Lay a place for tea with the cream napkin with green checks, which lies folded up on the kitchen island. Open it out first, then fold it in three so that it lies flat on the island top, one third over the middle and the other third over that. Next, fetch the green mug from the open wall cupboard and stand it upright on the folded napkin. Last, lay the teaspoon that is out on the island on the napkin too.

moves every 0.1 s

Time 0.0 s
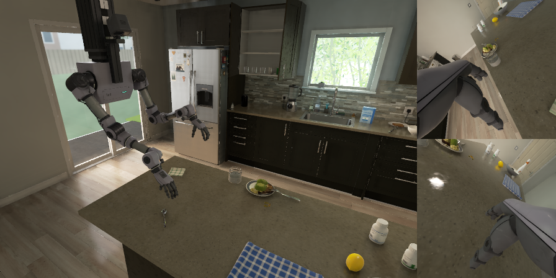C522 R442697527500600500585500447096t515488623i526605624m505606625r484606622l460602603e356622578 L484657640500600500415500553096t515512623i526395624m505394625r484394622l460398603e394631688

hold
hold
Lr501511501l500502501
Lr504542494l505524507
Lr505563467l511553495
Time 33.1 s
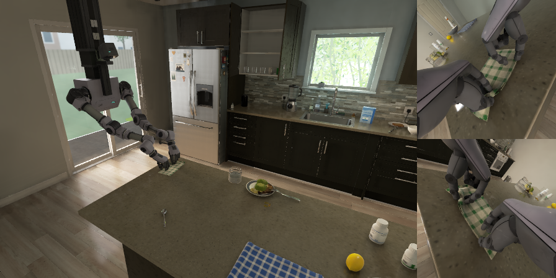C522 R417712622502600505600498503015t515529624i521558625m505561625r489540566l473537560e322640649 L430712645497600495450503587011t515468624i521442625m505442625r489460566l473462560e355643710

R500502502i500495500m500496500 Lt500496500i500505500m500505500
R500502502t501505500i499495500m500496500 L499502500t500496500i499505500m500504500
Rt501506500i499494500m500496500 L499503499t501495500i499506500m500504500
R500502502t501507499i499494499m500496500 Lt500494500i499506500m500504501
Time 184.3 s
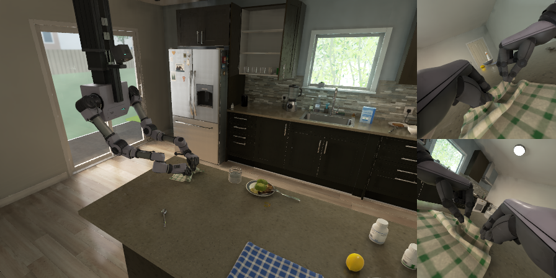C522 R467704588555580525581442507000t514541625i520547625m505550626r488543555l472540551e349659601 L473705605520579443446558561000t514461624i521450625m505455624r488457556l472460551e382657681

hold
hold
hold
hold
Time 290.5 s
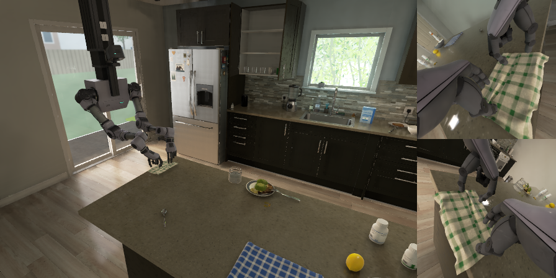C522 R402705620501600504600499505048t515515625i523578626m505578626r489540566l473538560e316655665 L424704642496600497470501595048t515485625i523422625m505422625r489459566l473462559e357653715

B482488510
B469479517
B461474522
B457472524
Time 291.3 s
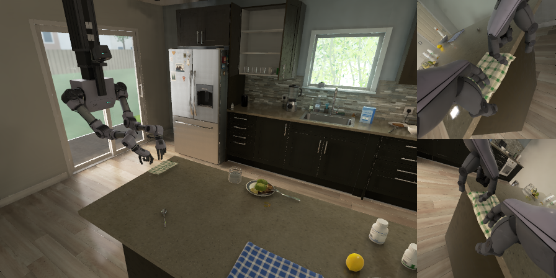C522 R381705633500600504599499514048t515515625i523578626m505578626r489540566l473538560e292655669 L401705657496600497461501592048t515485625i523422625m505422625r489459566l473462559e328653723

hold
hold
hold
hold
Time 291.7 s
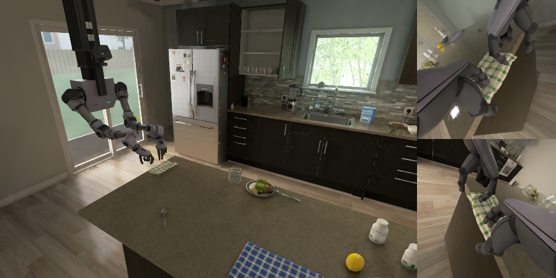C522 R382705633500600504599499514048t515515625i523578626m505578625r489540566l473538560e292655669 L403705656496600497461501592048t515485625i523422625m505422625r489459566l473462559e329653723

hold
R499501499500501496500t500503500i500497500m500498500 L500501502496499499500t500497500i500502500m500502500
R498503498501503492500t501504499i500498499 L500503503492498497500t500496499m500501500
R497506497502504488500t501510498i500495499m500495499r500501498l500500498 L499507506489498495500t501490498i500505499m500504499r500500498l500500499
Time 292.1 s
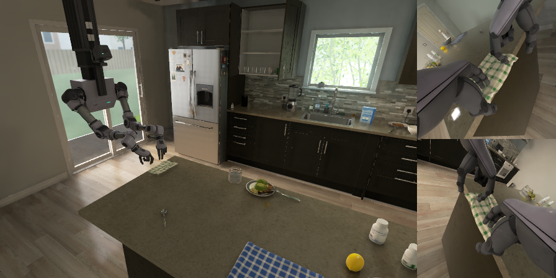C522 R382705632506600505599493512044t515517625i523576625m505577625r489540566l473538560e290657670 L403705657498600491460507591044t515483625i523423625m505423625r489459566l473462559e327655725

R497507496502505485500t500501500i500499500m500499500r500501500l500500499 L499507506487497494500t500499500i500501500m500500501r500501500l500500501
R497507496502505484500l500500501 L499507507486497494500t500495500i500503500m500503500l500500499
R497507496502505484500r500500501l500500501 L499507507486497495500t499504501i500499501m500500501l500500501
R497507495502505484500i500501500 L500508506485497494500t500503500i500499500r500500501
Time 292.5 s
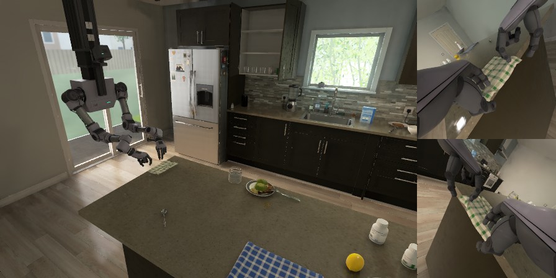C522 R382708631528596507596472505041t515519624i523575625m505575625r489541566l473537560e281663671 L403708659507596472458528586037t515478624i523426625m505426625r489460566l473462559e321662733

R497507496502506484500 L500507506485497494500i500499500m500499500
R497508496502506484500 L499508506485497494500
R498508496502505484500 L500508506485497494500
R498507495501505484500 L501507504485497494500
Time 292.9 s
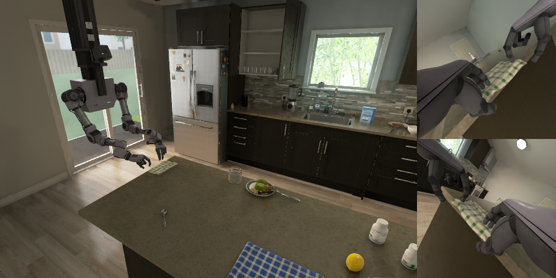C522 R382710629550586506586450496042t515518625i523576625m505575625r489541566l473538560e272667670 L403710660517586452458550576042t515482624i523425625m505425625r489460566l473462560e317667741

R499507496501505485500 L502507503486497495500
R503508495501503489500 L505508501489498496500
R507509492501502492500 L509509498492499497500
R508507492500501494500 L510507496495500497500
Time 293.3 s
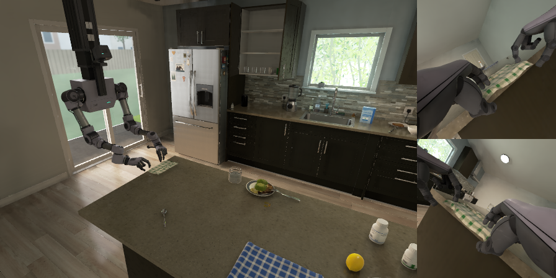C522 R383714626564576504576436491042t515518625i523576625m505575625r489541566l473538560e269668666 L405714660524576440459564565042t515482624i523425625m505425625r489460566l473462560e320668747

R507505495500500496500 L507504497497500498500
R503503498 L502503499
hold
hold
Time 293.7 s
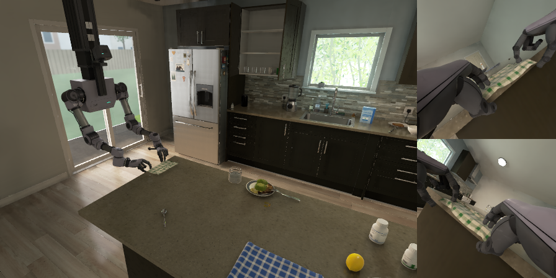C522 R385715625567574504574433491042t515518625i523576625m505575625r489541566l473538560e271667662 L407715659526574438461567563042t515482624i523425625m505425625r489460566l473462560e324667747

hold
R503502499500500495500t500499500i500501500m500501500 L503502498495500498500t500501500i500499500m500499500
R506504496500501491500 L507504496492499496500
R507503493500501493500 L510502497494499497500
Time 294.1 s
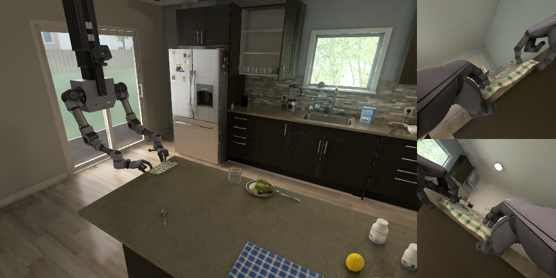C522 R387716624573569503569428491044t515518625i523576625m505576625r489541566l473538560e271666658 L409716658529569433462572558043t515482624i523424625m505424625r489460566l473462560e328665748

R508500493 L510500496
R508500494 L508500495
R507500495 L507500496
R504500497 L504500498
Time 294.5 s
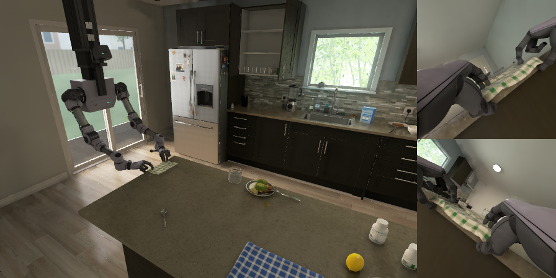C522 R390716621573568503568427491044t515518625i523576625m505576625r489541566l473538560e275662653 L412715656529568432463573557044t515483624i523424625m505424625r489460566l473462560e334662746

hold
hold
hold
hold
R499499500t500504500i500497500m500496500 Lt500497500i500504500m500504500
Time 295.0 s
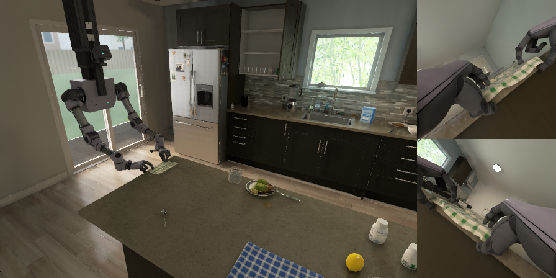C522 R390716621573568503568427491044t515517625i523576625m505576625r489541566l473538560e276662653 L412716656529568433463573557044t515482624i523424625m505424625r489460566l473462560e334662746

R498498500t500508500i499493500m500493500 L500499501t500493500i499507500m500507500
R498498500500500501500t500511500i499490500m500490500 L499498501501500500500t500490500i499510500m500510500
R499497500t500505500i499489500m500489500 L499497501t500499500i499510500m500510500
R499497500t500497500i500495500m500494500 L499497501501500501500t500504500i499506500m500505500
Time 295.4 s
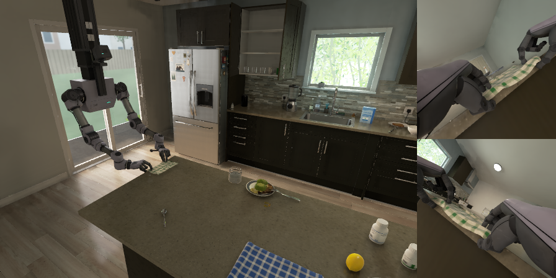C522 R389715621573569503569428491025t515525625i522565625m505564626r489541566l473538560e275663654 L412715657529569433463572558027t515477624i522436626m505435625r489460566l473462560e333663746

R499497500500500501500i500495500m500496500 L500497501t500501500i500502500m500502500
R499498500t500510498i500497499m500497498r500500499l500500499 L499498501t500490499i500503499m500503499r500500499l500500499
R498498501t501514498i500497499r500500497l500500498 L499497502t501487498m500503498r500500497l500500498
R498497500t501513498i500498499m500497499l500500497 L499497502501500500500t501488498i500505499m500504498l500500497
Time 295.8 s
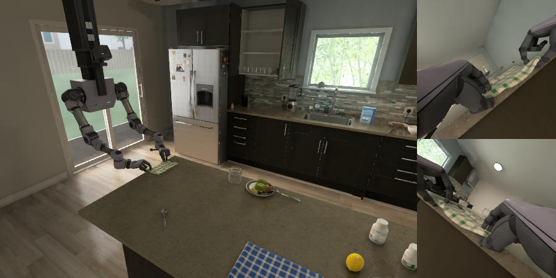C522 R389714622572569503569429491014t516531624i522561624m505561624r489541564l473538558e273664656 L412714658528569434462571559016t516470623i522439625m505439624r489460564l473462558e331664747

R498497500500500501500t500506499m500499500r500500497 L499497501t500495499i500503499r500500497
R499497500i500499500m500499500r500500497l500500498 L499498500i500502500m500502501r500499498l500500498
R500497500t500502499i500499500m500499500l500501498 L499498501501500500500m500501501
R500498500i500498500r500501498 Lt500498500i500501500m500501500r500499499
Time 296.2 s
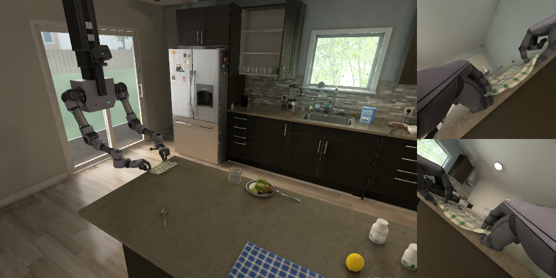C522 R388713622571570503570429491010t516535623i522560624m505559624r489541561l473538555e272665657 L411713658528570435462570560010t516467623i521442625m505441624r489459562l473462556e329665747

Rt500502500m500499500l500501498 L500499500t500497500i500503500m500503500r500499498l500499498
Rm500499500r500501498 Lt500496499i500503499m500503499r500500497
Rm500499500 Lr500499497l500500498
Rm500499500l500501499 Lt500499500i500501500m500501500l500499498
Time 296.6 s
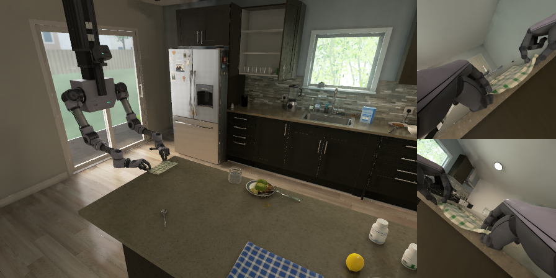C522 R388713622571570503570429491007t516536623i521558624m505558624r488542559l473539554e272665658 L411713658528571435462570560005t516464622i521445624m505444624r488458558l473461553e329665747

Rt499500500 Lt500502501i500499501m500500501
Rr500500501 L501499500r500500501l500500501
Rl500499501 Li500500501
Rr500499501 L501500499t499500500i500501500m500501500r500501502
Rt500499501m500501501r500499501l500499502 L501500499
Rt500498501i500501501r500499502 Lt499501500r500501502l500500501
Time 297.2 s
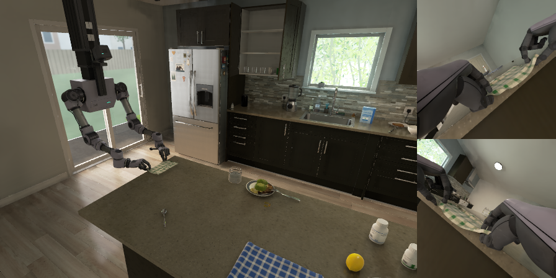C522 R388713622571570503570429491008t515535624i521558624m505558625r488541560l473538555e272665658 L411713658528571435462570560006t516466623i521445625m505444624r488459560l473461554e329665747

Rl500500502 Lm500499500l500501502
R500500500t500503499i500498500m500498499r500500502 L500499500t500497500i500501500m500501500r500500502
R499499500t500506498i500496499m500496499r500500501 L500499501t500495499i500502499m500502499r500500501
R498499501r500500499l500500499 L499499502
R498498501 L499498502t500496499i500502500r500500499l500499499
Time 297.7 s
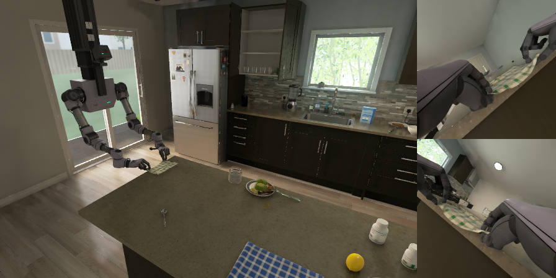C522 R388712622571570503570429491004t516537623i521556624m505556624r489541562l473539556e272665658 L411712659528571435462570560003t516464623i521446624m505446624r489459562l473462556e328665747

R498498500t500502500i500499500 L499498502m500501500
R498499500t500503500i500498500m500499500r500501499l500500499 L499498501t500497499
R498499500t500504499m500498499r500501498l500501498 L499499501t500496499i500502499m500502500r500499498l500500499
Rt500505498i500497499m500497499r500501498 Lt500495499i500503499m500503499l500500498
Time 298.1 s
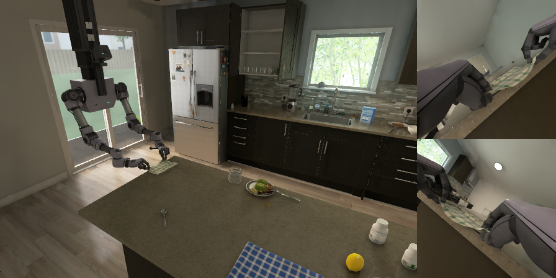C522 R387712622571570503570429491000t516541622i521555625m505554624r488542560l473539554e271666659 L411712659528571435462570560000t516461622i521447624m505447624r488459561l473461555e327666748

Rt501506498i500496499m500496499r500501498 Lt500494499i500504499r500499497
R501500500t501506498i500495498l500500499 Lt501493498i500505498m500503499l500499498
Rt501508498m500497499r500500499 Lt501492497i499506498m500503499r500499497l500499498
Rt501509497i500494498m500496498r500500499l500500499 Lm500503499
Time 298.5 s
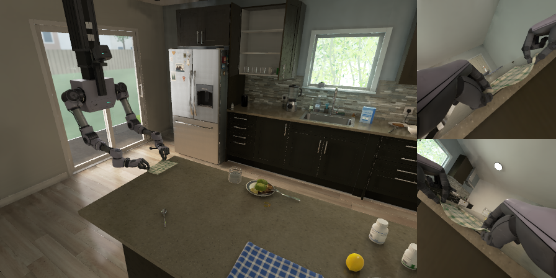C522 R387712622571570503570429491000t515543622i521554624m505552624r488542558l472539553e271666659 L411712659528571435462570560000t516460623i521446625m505449623r488457557l472460552e327666748

Rt501510496l500501499 Lm500503499l500499499
Rt501511496i499492498m500495498r500501499l500501499 Li499507498
Rt502512495i499492497m500494497
Rt502513495i499491497r500500499l500500499 Ll500500499
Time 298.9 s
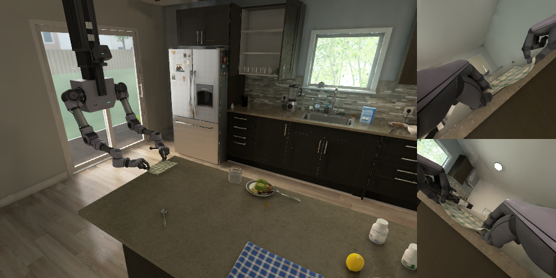C522 R387712622571570503570429491000t515543622i521554625m505552624r488543557l472540552e271666659 L411712659528570435462570560000t515460622i521448625m505450624r488457556l472460551e327666748

Rt502514495m500493497 Lt501492498m500503499
Rt502514494i499491496r500500499
Rt502515494i499490496
Rt502516493i499489496m500492496 Lt502491497i499507497m500504498
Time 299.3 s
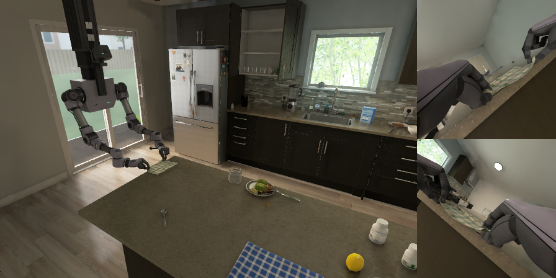C522 R387712622571570503570429491000t515543622i521554625m505551624r488543556l472540551e271666659 L411712659528570435462570560000t515459623i521448625m505449624r488457556l472460551e327666748

Rt502517493
hold
Rt502518492i499488495m500491495
Rt502519492
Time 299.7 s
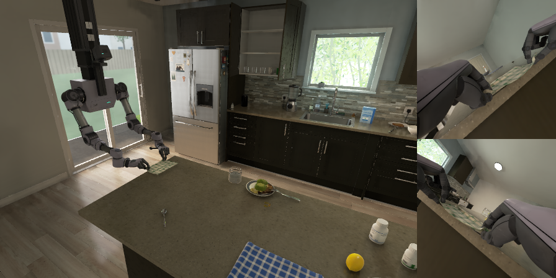C522 R387712622571570503570429491000t515543623i521554625m505551624r488543556l472540551e271666659 L411712659528570435462570560000t515459623i521448625m505449624r488457556l472460551e327666748

Ri499487495m500490495
Rt503520491 Lt502489496i499508497m500505498
Ri499486494 Lt502491497i499507498
Rt503521490m500489494
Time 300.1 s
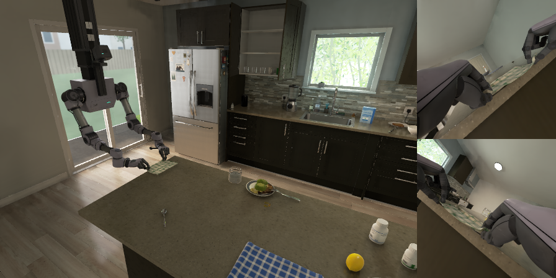C522 R387712622571570503570429491000t515543623i521554625m505551624r488543556l472540551e271666659 L411711659528570435462570560000t515460623i521448625m505450624r488457556l472460551e327666748

Rt503522490 Lt502490497
Ri499486494 Li499507497
Rt503523489i499485494 Li499508497
Rm500488494
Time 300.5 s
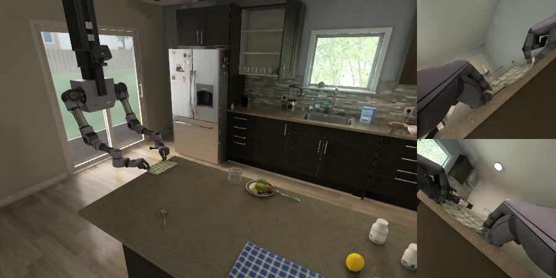C522 R387712622571570503570429491000t515543623i521554626m505551624r488543556l472540551e271666659 L411711659528570435462570560000t514459623i521448626m505450624r488457556l472460550e327666748

R500500500500500501500t503524488i499484493m500488493
R501497500500499503500t503525488m500488493 L501498499502500502500t502489496m500505498
R501494499501499507500m500488493 L502494499506501505500
R503490498502499511500 L503490498509501507500
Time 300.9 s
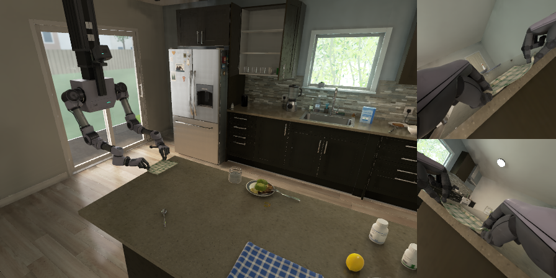C522 R387710622566575505575435491000t515543623i521554626m505550624r488543556l472540551e272666660 L411710659524575439459565564000t515460623i521448626m505450625r488457556l472460550e326666746

R504488497502499515500 L505488498512501508500t502487495i499510496m500506497
R505489497502499517500 L505489497514501508500t502484494i499511496m500508496
R505492497502500517500 L505491497515501509500t503481492i499513495m500509495
R506492497502500517500 L505492497515500509500t503478491i499514494m500510495
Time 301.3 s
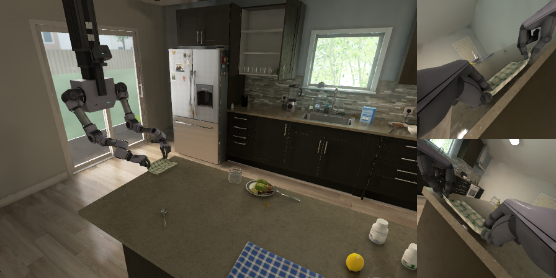C522 R388707621546588509588454490000t515543623i521554626m505550624r488543556l472540551e278663663 L412706659512588455453545576000t514459623i521448626m505450624r488457556l472460550e327663739

R506493497502499517500 L505493496515500509500t504475489i499516493m500512494
R506493497502499518500 L505493495515501509500t504474488m500513493
R505493497501499517500 L505493496515501509500t504476489m500513493
R505493498501499515500 L504494497513501508500t504474487i499518492m500514492
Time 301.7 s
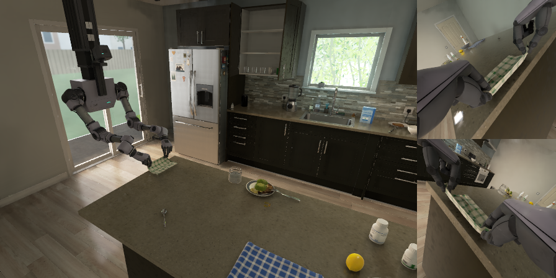C522 R389704620526596512596475490000t515543623i521554626m505550624r488543556l472540551e288657661 L414704658501596472450525583000t514458623i521448626m505450625r488457556l472460550e333656731

R503495499501500511500 L503495498510500506500
R501497499500500507500 L502497499506500503500t504477489i499516493m500512493r500500499
R500500500 L500499500t503481492i499513494m500510494
Lt502489496i499509497m500507497
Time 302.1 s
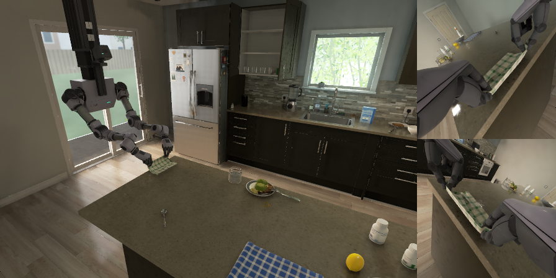C522 R390703620515598512599486491000t515543623i521554626m505550624r488543556l472540551e293653659 L414703658495598481449514585000t514458623i521449626m505450625r488457555l472460550e337652728

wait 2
Li499510496
Lt502486495i499510496m500507496
Lt502488496
hold
Lt502486495i499511496m500508496
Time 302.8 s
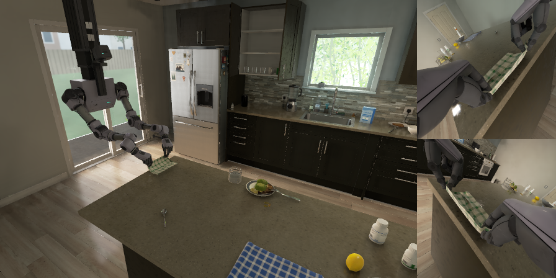C522 R390703620515598512599486491000t515543623i521554626m505550624r488543556l472540551e293653659 L414703658495598481449514585000t514459624i521449626m505450625r488457555l472460550e336652728

Lt502488496i499510497m500507497
Lt503485495i499511496m500509496
Lt502487495i499509496m500507496
hold
Lm500507496
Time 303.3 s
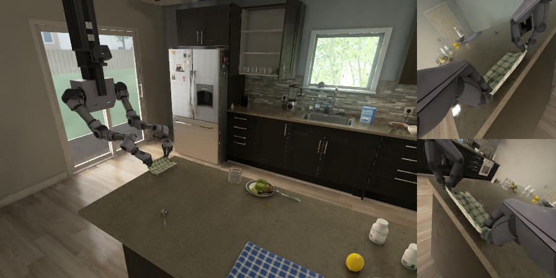C522 R390703619515598512599486491000t515543623i521554626m505550624r488543556l472540551e293653659 L414703657495598481449514585000t514460624i521450625m505451626r488457555l472460550e337652728

Li499509497m500507496
Lt503482494i499510496m500508495
Lt503484495i499509497m500508496
Lt503486495m500507496 B502500500
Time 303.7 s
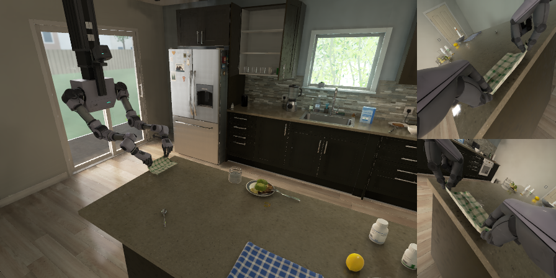C522 R390703620515598512599486491000t515543623i521554626m505550624r488543556l472540551e293653659 L414703658495598481449514585000t514460624i521450626m505450626r488457555l472460550e336652728

B511500500
Lt503484494m500508495 B526500500
Lt503485495m500507496 B538500500
Li499508497 B540500500
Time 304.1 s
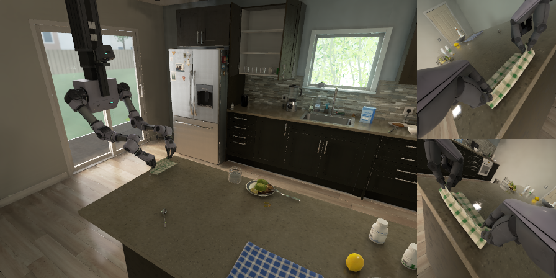C522 R400703613515598512599486491000t515543623i521554626m505550624r488543556l472540551e301653655 L424703651495598481449514585000t514460624i521450625m505450626r488457555l472460550e344652723

B532500501
Lt503483493i499510496m500509495 B516500501
Lt503484494i499510496
hold
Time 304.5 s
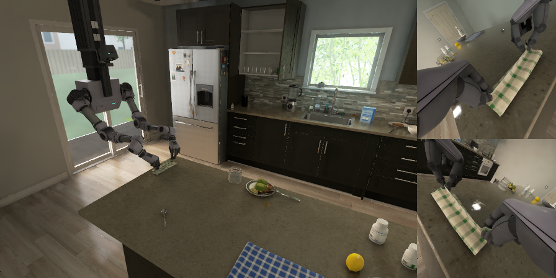C522 R405703610515598513599486491000t515543623i521554626m505550624r488543556l472540551e309653650 L429703648495598481449514585000t513461624i521451625m505451625r488457555l472460550e352652718

Lt504481493i499511496m500509495
Lt504478491i499512495m500511494
Lt504475489i499514494m500512493
Lt504478491i499513495m500511494
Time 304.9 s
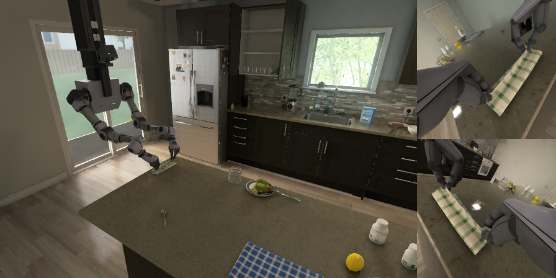C522 R405703610515598512599486491000t515543623i521554626m505550624r488543556l472540551e308653650 L429703648495598481449514585000t513460624i521450625m505451625r488457555l472460550e351652718

Lt504480492i499512495m500510494
Lt504482494i499510496m500509496
Lt503484495i499509497m500508496
L500500500t503485495i499508497m500507496
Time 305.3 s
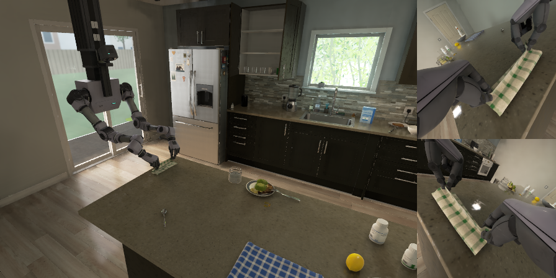C522 R405703610515598512599486491000t515543623i521554626m505550624r488543556l472540551e308653650 L429703648495598481449514585000t514460625i521450626m505450626r488457555l472460550e351652718

R500500500 Lm500508496
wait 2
R502503499500500501500 L503503497501500501500
R504507497500500503500 L506507495502501501500
R506507496500499503500 L507508494503501501500
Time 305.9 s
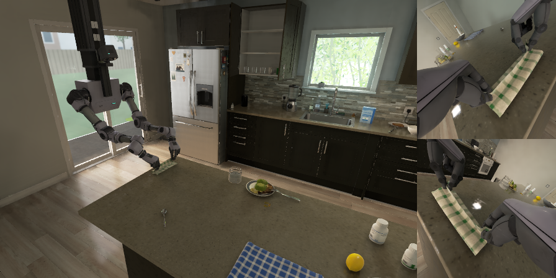C522 R406705610513598513599488491000t515543623i521554626m505550624r488543556l472540551e310651649 L430704647494598483449512585000t514460625i521450626m505450626r488457555l472460550e354650717

R505506496500499503500 L506508495503500501500
R504507497499500503500 L505508496503500501500t503483494i499510496m500509495
R504507498499500503500 L505508496503500500500t503485495m500508496
hold
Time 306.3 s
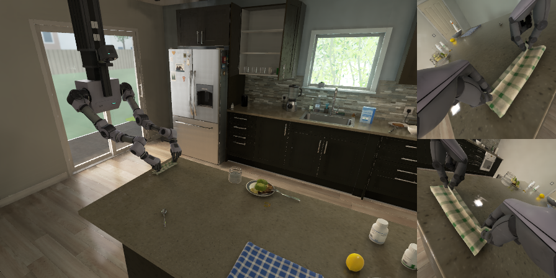C522 R408708609508599512599493492000t515543623i521554626m505550624r488543556l472540551e314646646 L433708646493599487449507586000t514460625i521450626m505450626r488457555l472460550e359644714

hold
hold
hold
R501500500
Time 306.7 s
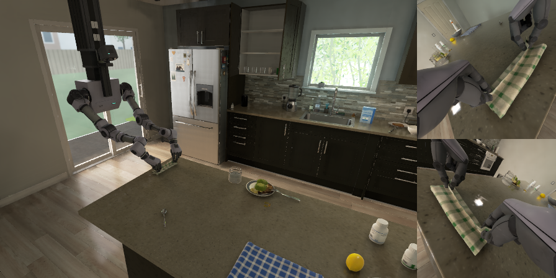C522 R408708609508599512599493492000t515543623i521554626m505550624r488543556l472540551e314646646 L433708645493599488449507586000t514460625i521450626m505450626r488457555l472460550e359644714

hold
R500500500
L499501501
hold
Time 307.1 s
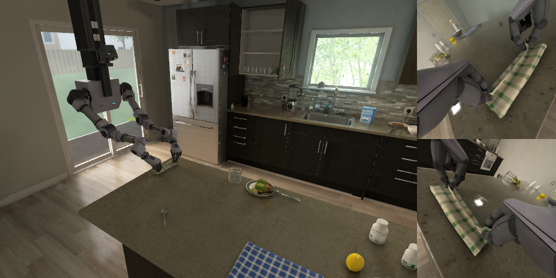C522 R408708609508599512599493492000t515543623i521554626m505550624r488543556l472540551e314646646 L433708645493599488449507586000t514460625i521450626m505450626r488457555l472460550e359644714

hold
hold
hold
Rt502516492i499490495m500493495r500499502l500499502 Lt502491496i500505498m500503497r500501503l500501502
Rt501501499i500500498m500504499r500497506l500499504 Lt502501499i501495501m500494499r500503506l501502505
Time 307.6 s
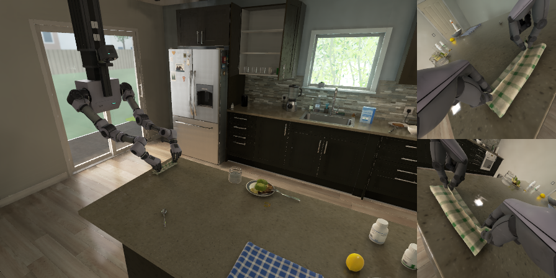C522 R408708609508599512599493492000t515543623i521554625m505551624r488542557l472539552e314646646 L433708646493599488449507586000t514460624i521449626m505450626r488458557l472460552e359644714

Rt500490502i501508500m500511501r500498506l501497506 Lt501508500i501489500m500488500r500502506l500501506
Rt500487502i501508500m500511501r500499506l501498506 Lt501509501i501492499m500488500r500501506l500500506
Rt499487502i501507501m500509501r500500505l500499505 Li501491499r500500506l500501504
Rt500495500i500503500m500503500 Lt500503500i500495500m500498500r500500504l500501503
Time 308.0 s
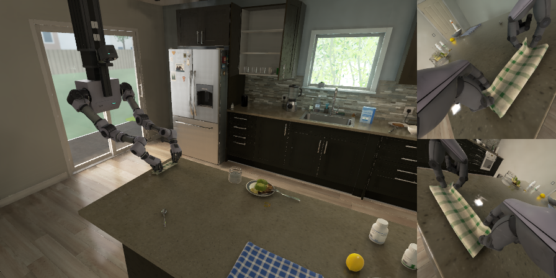C522 R408708609508599512599493492017t515531624i522563625m505563625r489540565l473537559e314646646 L433708646493599488449507586016t515469625i522439625m505437625r489460565l473462559e359644714

Rt500499500 Li500497500
Rt500501500m500499500
Ri500499500
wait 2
L500499500
hold
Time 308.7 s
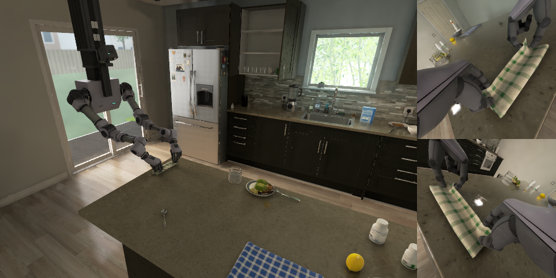C522 R408708609508599512599493492016t515531624i522562625m505562625r489540566l473537560e314646646 L433708646493599488449507586016t515469624i522437625m505438625r489460566l473462560e359644714

hold
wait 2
B502500500
B504500500
B506500500
